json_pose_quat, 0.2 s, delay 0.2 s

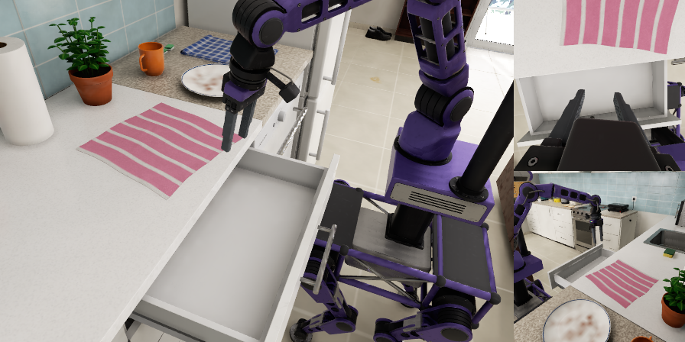R 425 402 1051, 17 -7 -98, -21 -98 3, 47. Camera 191 965 1462, 24 -74 -63, -93 -35 6
{"arm": {"position": [0.425, 0.402, 1.051], "rotation": [0.024, 0.990, -0.104, 0.089], "gripper": 0.047}}

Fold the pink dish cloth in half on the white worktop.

{"arm": {"position": [0.504, 0.434, 1.003], "rotation": [0.035, 0.972, -0.174, 0.155], "gripper": 0.032}}
